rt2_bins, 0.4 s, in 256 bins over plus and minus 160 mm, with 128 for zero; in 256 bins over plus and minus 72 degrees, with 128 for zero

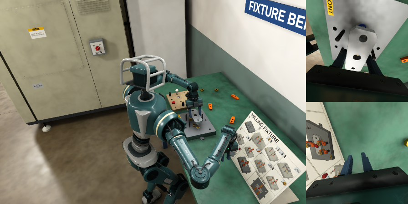R 271 -429 66, -1 0 -100, -95 32 1, 27. L 364 -53 100, -10 -26 -96, 94 -35 -1, 58. Base. Camera -418 -983 1085, 37 73 -57, 85 -51 -11

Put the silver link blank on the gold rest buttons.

0 128 128 128 128 128 128 193 127 129 117 130 127 129 144 128 128 128
